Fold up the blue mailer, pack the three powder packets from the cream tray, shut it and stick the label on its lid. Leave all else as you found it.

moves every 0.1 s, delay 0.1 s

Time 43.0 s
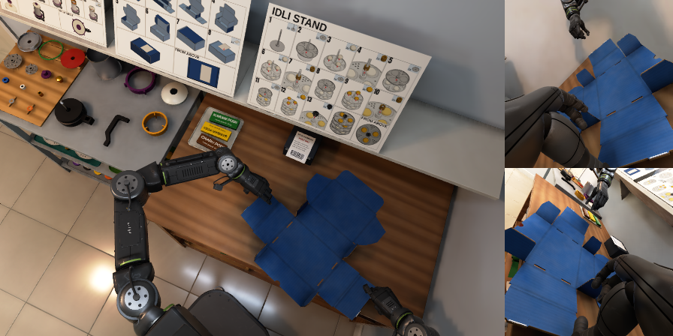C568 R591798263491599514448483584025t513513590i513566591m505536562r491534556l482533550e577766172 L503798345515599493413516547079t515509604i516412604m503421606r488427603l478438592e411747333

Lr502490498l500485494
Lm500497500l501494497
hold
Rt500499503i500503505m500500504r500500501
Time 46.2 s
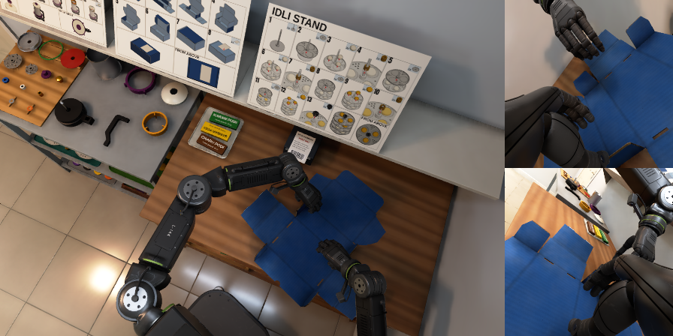C568 R558798295490599514441483579039t513514604i517565605m503565605r489566602l477568592e574774200 L543799339502600503425500566039t513486604i518435605m503434605r490434602l477432592e457746330

hold
R493510504t500504500i500495500m500495500r500495500l500495500 L499504499
R488521508t500505500i500498500m500499500r500494500l500493500 L498508500
R483530512t500501500m500498500r500498500l500498500 L498512501
R482533514t500505500i500495500m500495500r500495500l500496500 L498514502
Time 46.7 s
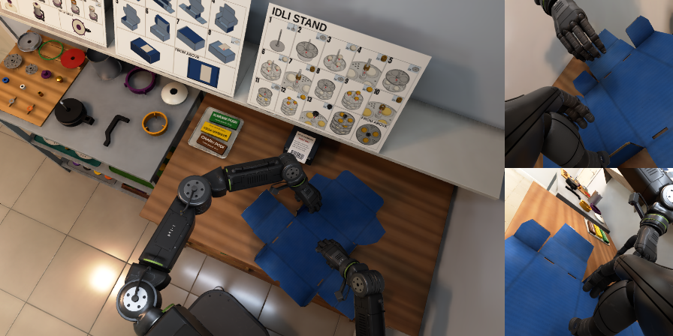C568 R556802296490599514441483579033t513517604i517563605m503563605r489562602l477563592e572777201 L543800339502600503425499566039t513486604i518435605m503434605r490434602l477432592e458747330

R481533515t500510500i500489500m500488500r500491500l500495500 L498514501
R482533514t500504500i500495500m500495500r500495500l500495500 L498513501
R482533514t500503500i500495500m500495500r500495500l500495500e488512514 L498513501
R482532514t500503500i500495500m500495500r500495500l500495500e488511514 L498513501
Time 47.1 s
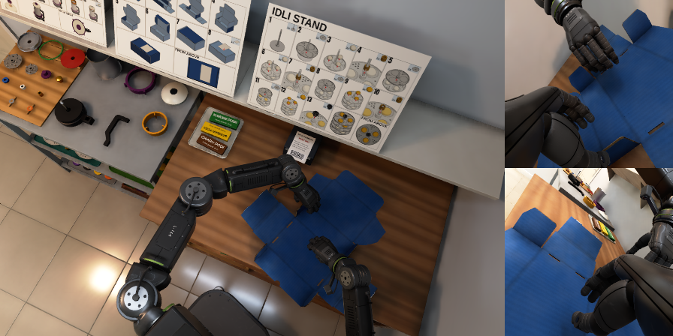C568 R550813301490599513441483579020t513523604i517555605m503555605r489555602l476559592e568782205 L543805339502600503425500566039t513486604i518435605m503434605r490434602l477432592e458750329

R487529510i500495500l500494500 L499514500
R493525505i500495500m500494500r500495500l501494500 L499516499
R497521501t500504500i500495500m500494500r500495500l501494500 L499516499
R498520500t500504500i500495500m500494500r500495500l500494500 L499516499
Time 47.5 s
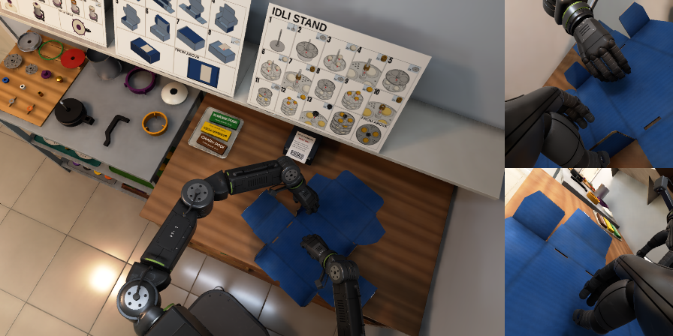C568 R547823305490599514441483579011t513526604i517550605m503549606r489550602l477552592e565785208 L543810340502600503425500566039t513486604i518435605m503434605r490434602l477432592e459753328

R498519500t500504500i500494500m500494500r500494500l500495500 L499516499e508506496
R499518500t500504500i500494500r500495500l500495500 L499516499
R499513499t499504500 L500511499
L500507501
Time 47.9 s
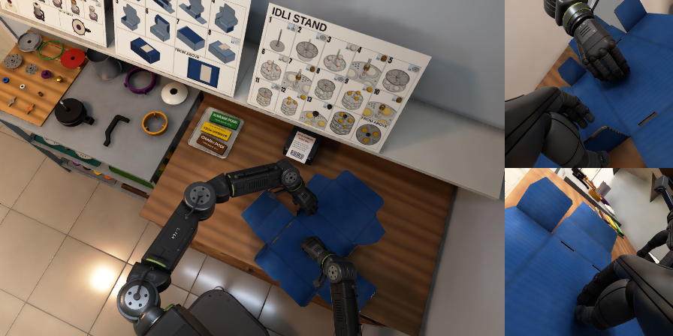C568 R547827305490598514441483579000t513531604i517544606m503543606r489543603l477545592e564786208 L543815339502600503425500566039t513486604i518435605m503434605r490434602l477432592e461755327

R498513501t500502501
Rt500502501
hold
Rt499501500i500497499m500499499
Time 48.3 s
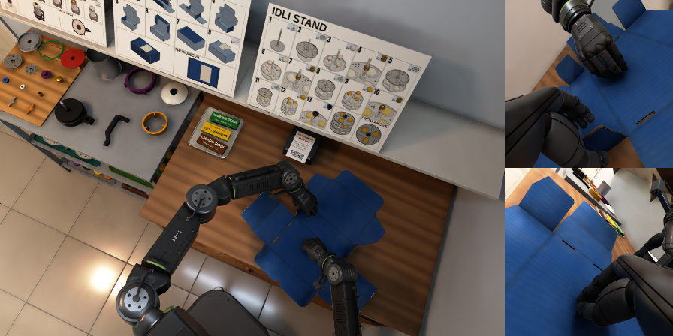C568 R547827304490599514441483579000t513535604i518544606m503542606r489542602l477544592e564786208 L543816339502600504425499566039t513486604i518435605m503434605r490434602l477432592e461755327

Rt500507498i500494498m500497499
Rt501514494i499490496m500496498
Rt502520490i498486494m500494497 L500500503
Rt502519491 L500501504
hold
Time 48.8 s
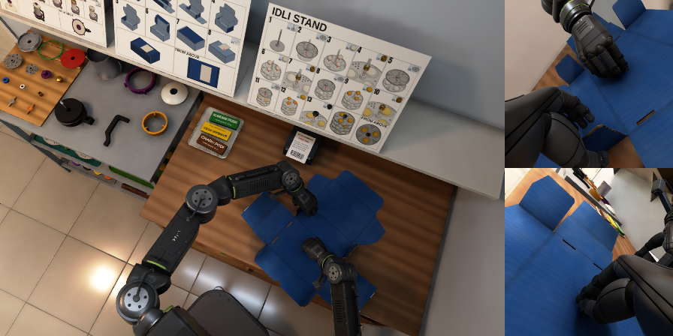C568 R547828305490598514441482579000t513539602i520540605m503538603r489542602l477544592e564786208 L543816340502600503425499566039t513486604i518435605m503434605r490434602l477432592e461755327

R497510499499500500500t502514494i496491496m501499499
R498510497t502511495i496495497 L499499500
Ri497494497m501499500
Rt503514493i499491496m501497499
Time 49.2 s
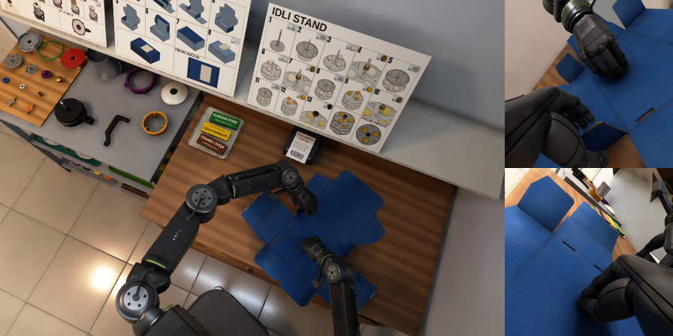C568 R546828305489598514442482579000t511541602i517539604m503539603r489542602l477544592e563786208 L542816340503600504425500566039t513486604i518435605m503434605r490434602l477432592e461755327

Rt504514493 Lt500498500i500503500m500503500r500502500l500502500
Lt500495500i500505500m500505500r500505500l500504500
Lm500505500
Rm500496499 Lt500496500i500505500m500505500r500504500l500504500
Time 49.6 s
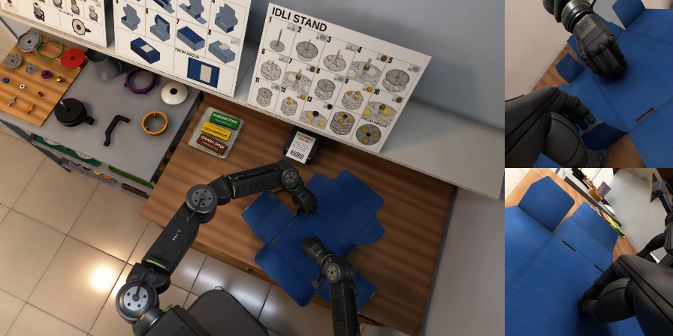C568 R546828305489598514442482579000t510541602i515538604m504540603r489542602l477544592e563786208 L542816340502600503425500566032t513483604i518439605m503438605r490437602l477435592e462755326

Lt500497500i500505500m500505500r499504500l500504500
Lt500497500i500505500m500505500r499504500l500504500
Lt500497500i500505500m500505500r500504500l500504500
Lt500497500i500505500m500505500r500504500l500504500
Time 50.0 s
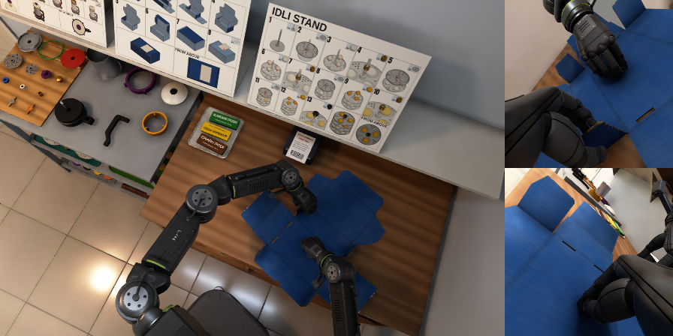C568 R546828305489598514442482579000t510541602i515538604m503540603r489542602l477544592e564786208 L543816340502600503425500566023t513480604i518444605m503444605r489442602l477440592e462755326

Lt500496500i500505500m500505500r500504500l500505500
Li500505500m500505500r500504500l500505500
Lt500496500i500505500m500505500r500504500l500506500
Lt500496500i500505500m500505500r500504500l500506500
